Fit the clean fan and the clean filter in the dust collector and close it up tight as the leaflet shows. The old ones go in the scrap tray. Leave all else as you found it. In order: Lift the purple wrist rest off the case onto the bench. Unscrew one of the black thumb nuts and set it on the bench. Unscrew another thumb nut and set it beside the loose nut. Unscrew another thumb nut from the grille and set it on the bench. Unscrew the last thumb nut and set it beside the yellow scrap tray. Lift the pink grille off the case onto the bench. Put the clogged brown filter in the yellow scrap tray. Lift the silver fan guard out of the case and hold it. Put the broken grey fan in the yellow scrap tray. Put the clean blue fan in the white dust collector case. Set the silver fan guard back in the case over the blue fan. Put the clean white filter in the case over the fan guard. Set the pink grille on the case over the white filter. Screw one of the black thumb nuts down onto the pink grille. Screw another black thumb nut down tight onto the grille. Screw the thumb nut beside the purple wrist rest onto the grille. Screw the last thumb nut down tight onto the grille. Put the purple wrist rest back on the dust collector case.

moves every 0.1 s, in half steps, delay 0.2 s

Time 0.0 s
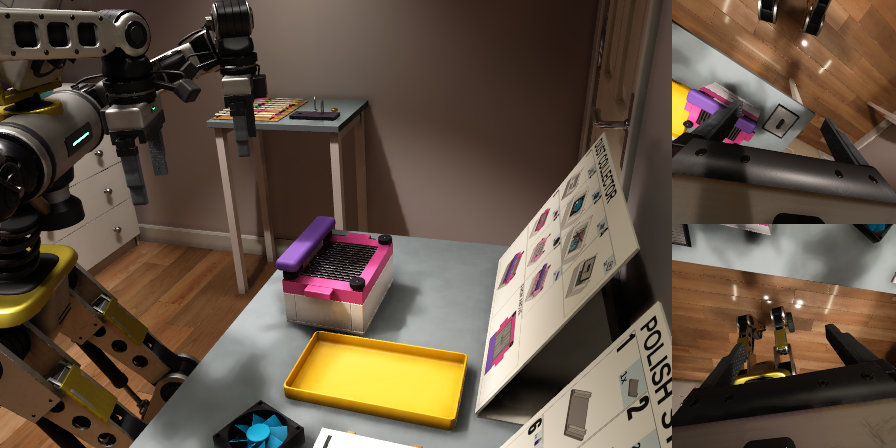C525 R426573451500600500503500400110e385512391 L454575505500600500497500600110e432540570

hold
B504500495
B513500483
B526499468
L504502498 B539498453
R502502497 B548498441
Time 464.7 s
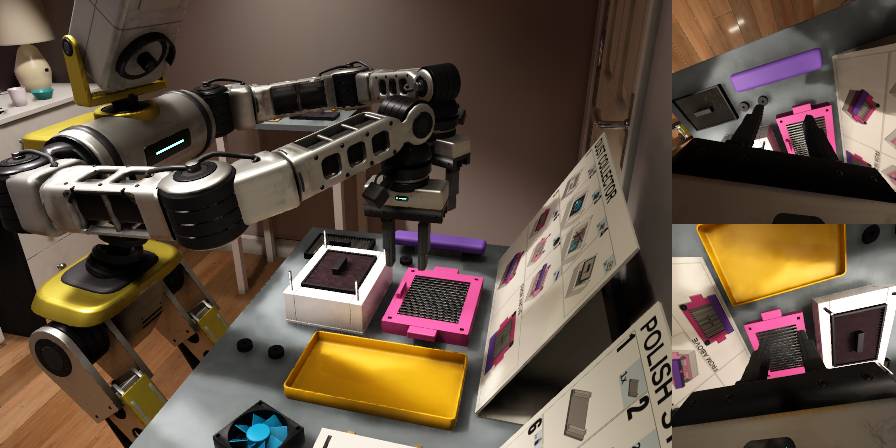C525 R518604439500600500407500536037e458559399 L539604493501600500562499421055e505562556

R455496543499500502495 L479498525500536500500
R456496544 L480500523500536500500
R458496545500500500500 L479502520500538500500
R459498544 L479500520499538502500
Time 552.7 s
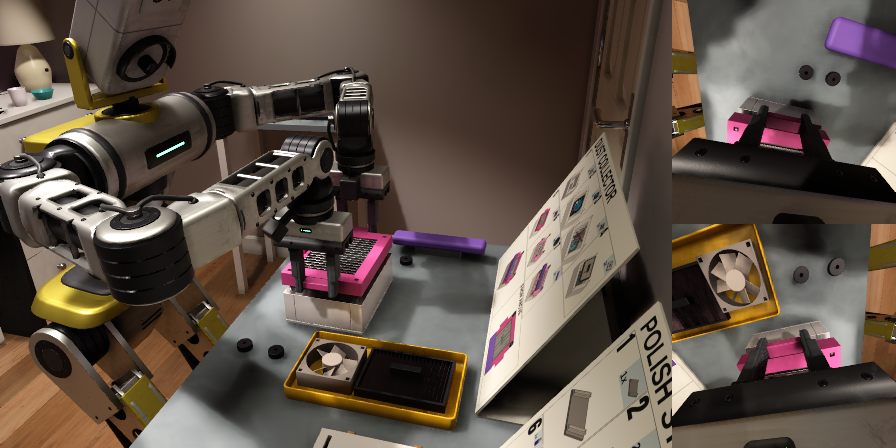C525 R485616442500600500406500535043e446565381 L503616489500600500594500465043e503565561

hold
R502502501500502500500 L501502503
L501504503
R502504501 L501506503
R501504503 L501506503
R499506502 L501506503
R499506502 L501506503
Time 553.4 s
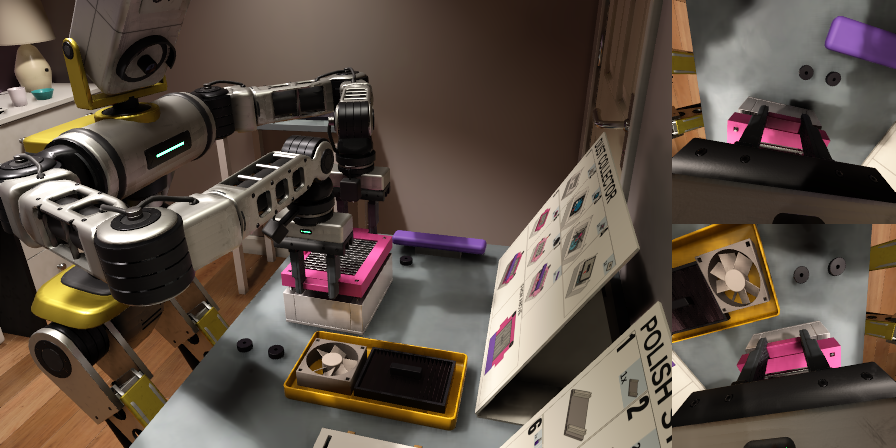C525 R485617442500600500406500535043e446565381 L503617489500600499594500465043e503566561

R502506501 L501506503
R502506501 L501506503
R502506501
R502504501 L499506502
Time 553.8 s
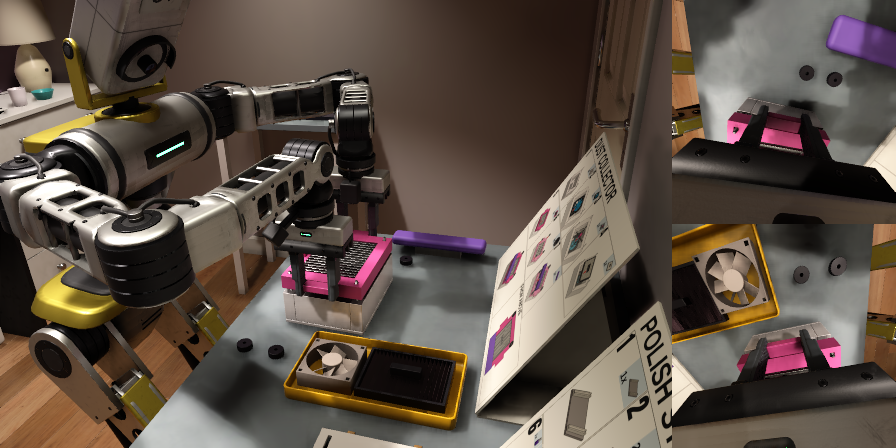C525 R485618442500600500406500535043e446565381 L503618489500600500594500465043e503566561

R502506501 L499506502
L499506502
R503504499 L499504502
R503504499 L502506501
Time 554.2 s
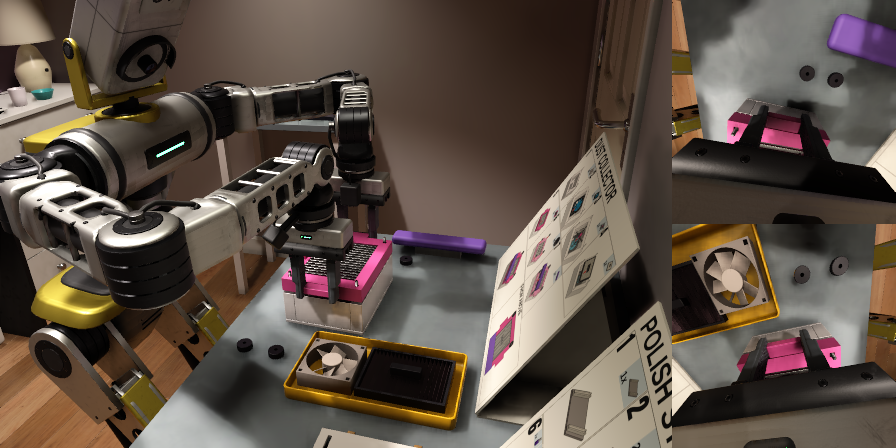C525 R485619442500600500406500535043e446566381 L503619489500600499594500465043e503567561

R503506499 L502506501
R503506499 L499508502
hold
R502500501500500500500 L502500501500500500500
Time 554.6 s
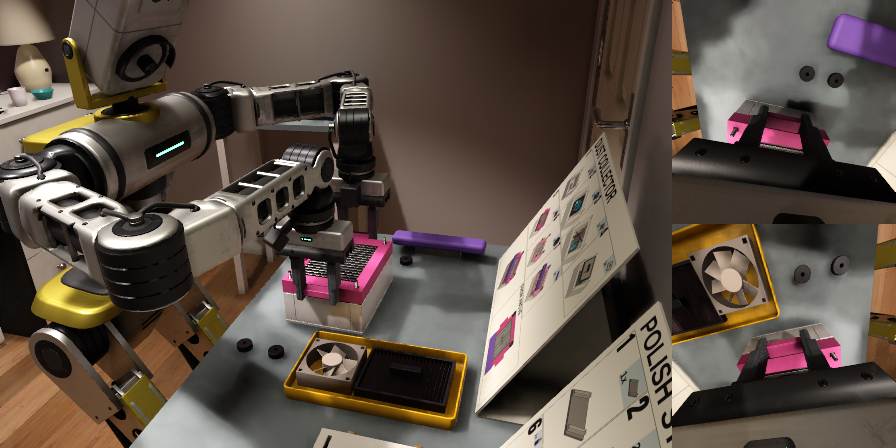C525 R485620442500600501406500535043e446566381 L503619489500600500594500465043e503567561

hold
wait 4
R500500500500502500514 L499500502500502500514
R501500498500502500512 L499500502500502500512
hold
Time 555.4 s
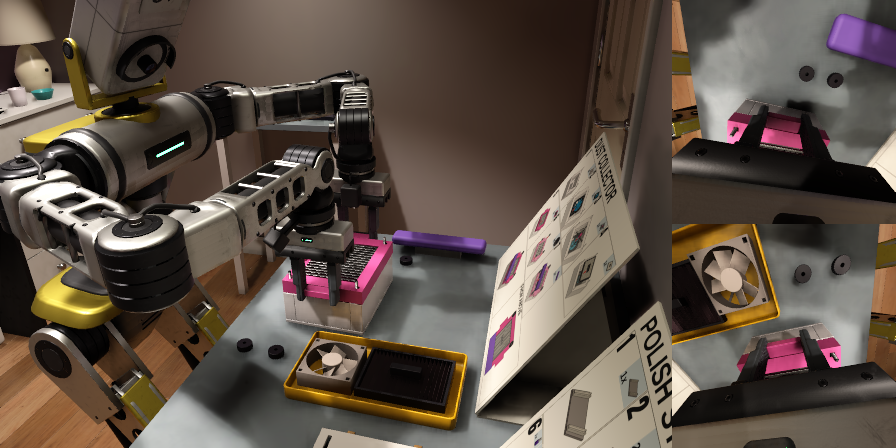C525 R485620442500600501406500535043e446567381 L503619489500600500594500465044e503567561

R500500500
hold
hold
R498490499 L500498500
R497478501 L501494498
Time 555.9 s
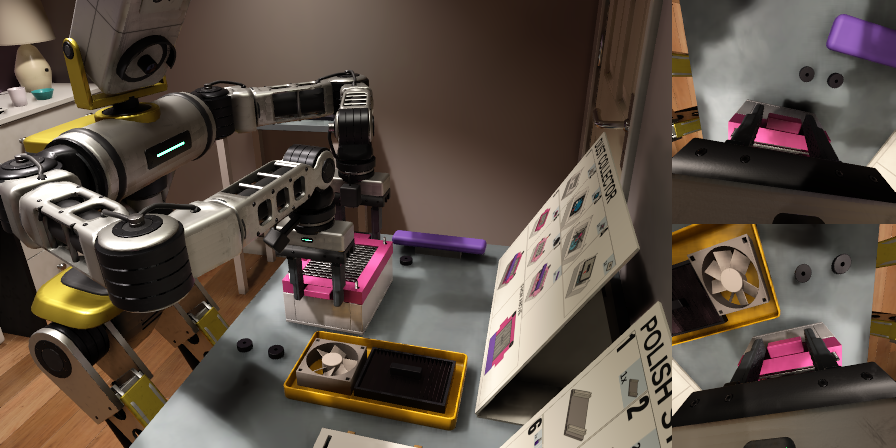C525 R485620442500600501407500536055e446567381 L503619489500600500593500464055e503567561

R499464502 L501488498
R499456502500498500500 L503482499
R496454500500492500500 L500478500
R490460497500484500500 L498476499
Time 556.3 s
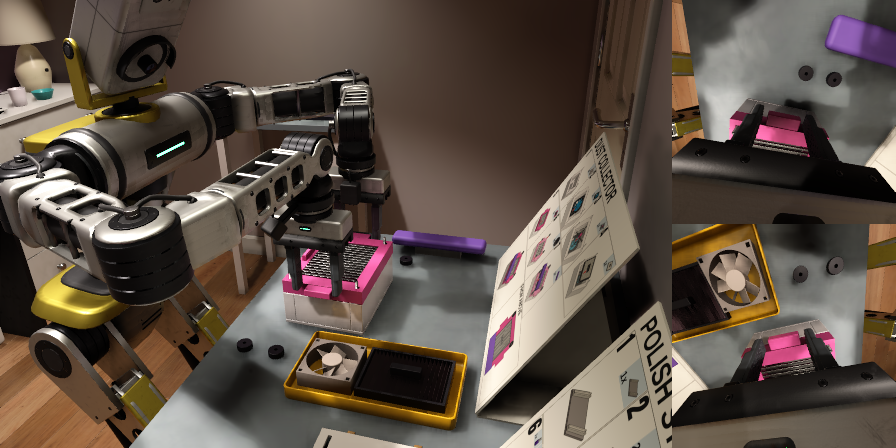C525 R485614442500600501407500536055e446565381 L503618489500600500593500464055e503566561

R487476495498474499500 L500474500
R483492493499468502500 L504474500
R482500492500464500500 L508478502
R481502494500464500500 L510486503
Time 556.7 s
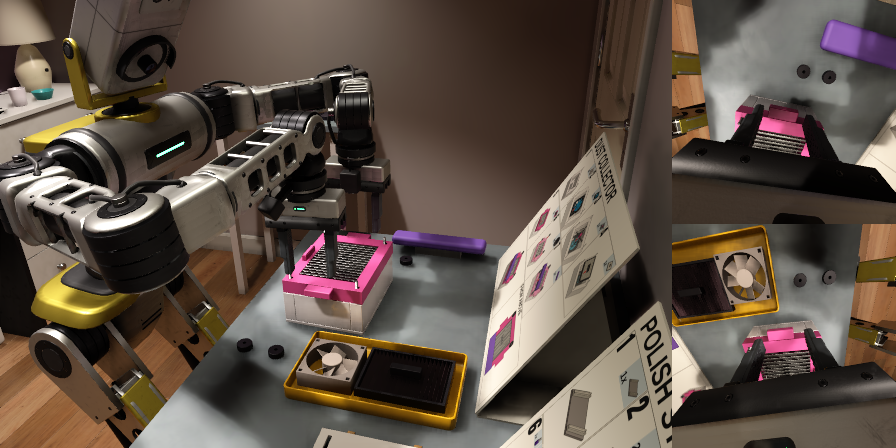C525 R483607441500600500402500521055e445561380 L503612489500600500593500464055e503564561

R481502494500464500500 L516490504
R481500494500464500503 L521494507500500500503
R479500493500462500500 L524498507
R479500493499462502492 L526502508500500500493
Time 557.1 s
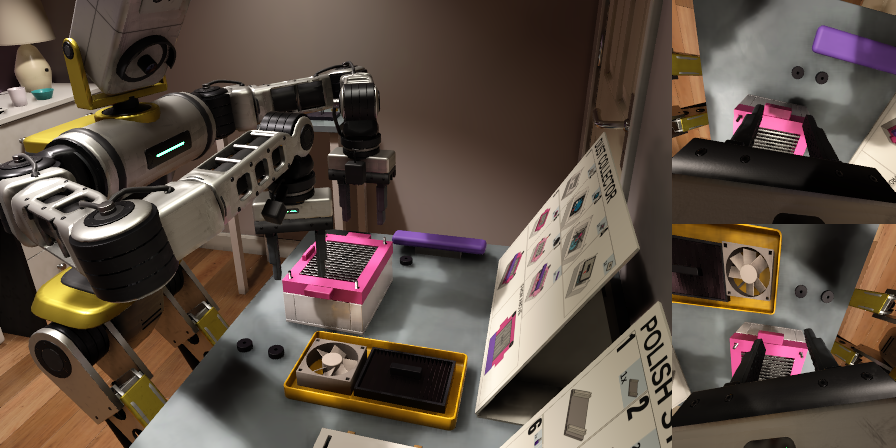C525 R478607439500600500400500494055e443561378 L506609490500600500593500464055e503563561

R481500494499464502500 L527504509
R482500495500464500500 L529504510500500500497
R481502494500464500500 L529504510
R481504494500464500495 L527504509500500500497
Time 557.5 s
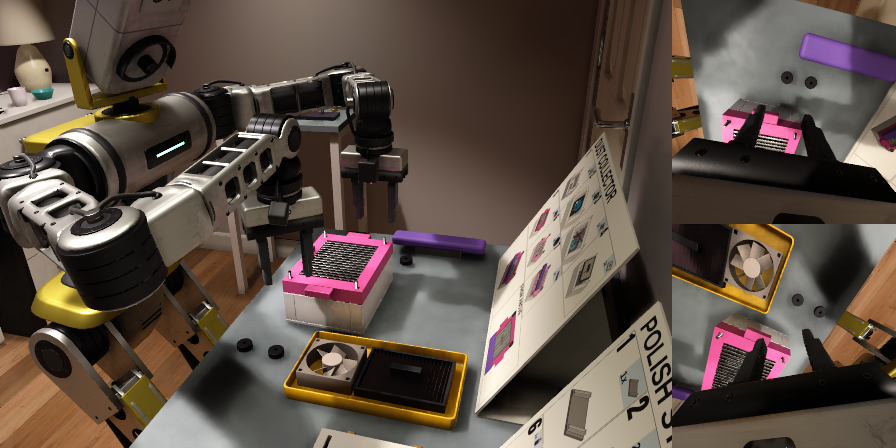C525 R474607438500600500406500466050e440562376 L512609491500600500593500464048e502563562

R481502494500464500500 L527504506
R481500494500464500497 L527504506
R481500494500464500500 L527504506
R480500495500464500500 L526504508500500500495
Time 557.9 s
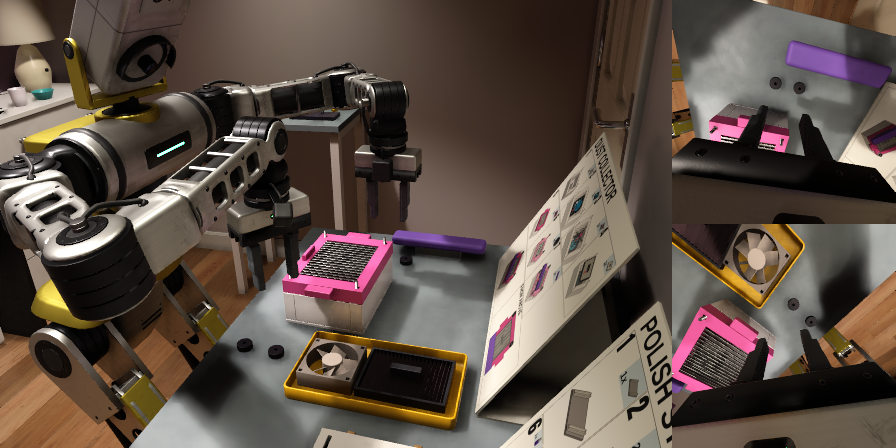C525 R470608437500600500419500442042e438563373 L518610493499600500593500464045e502564563

R480500495500464500500e487496490 L522506506
R479500493499464502495 L519510506
R480500491499464502500 L516512504
R481500494500464500500 L511516504499500497496
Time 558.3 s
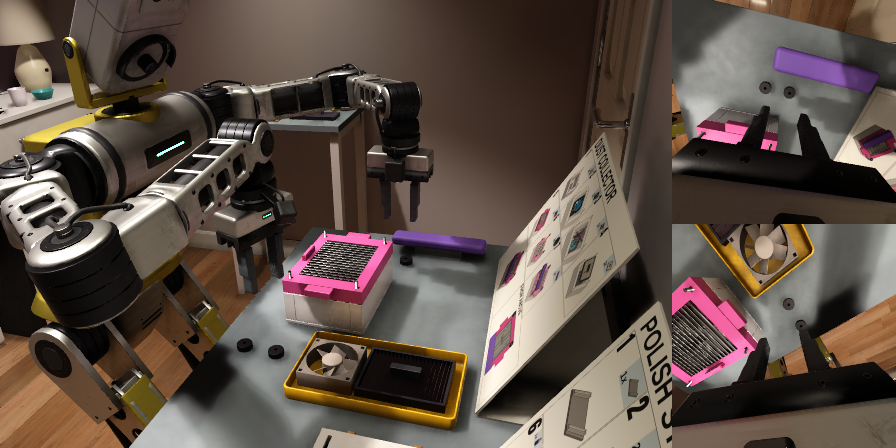C525 R465608435501600500438500421037e435564371 L523611494499600500593501464040e502564563

R482504495500464500500 L506520501
R482508495500464500500 L503524502500500500500
R483516497500464500500 L502526501
R486524501500464500503 L500526500
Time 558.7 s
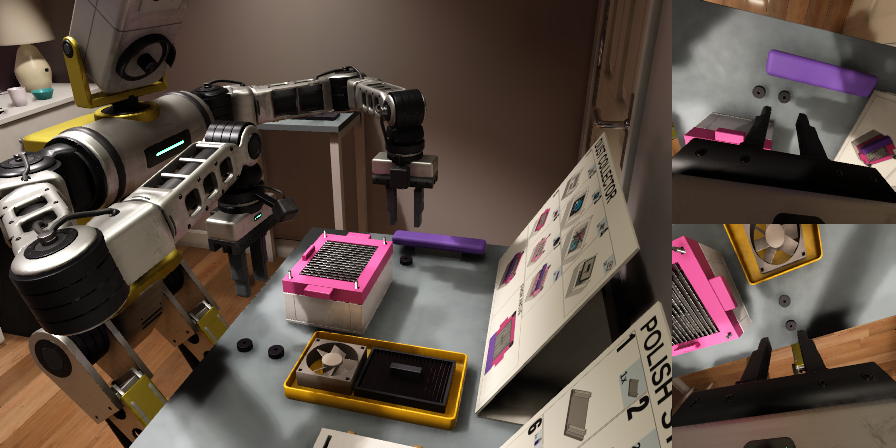C525 R461608434500600500462500408037e432564369 L525615495500600500593500464036e502565563

R487528502500462500500 L500526500
R490528501500462500495 L501526498
R490528501500464500500 L500528500
R489530499500466500500 L500528500
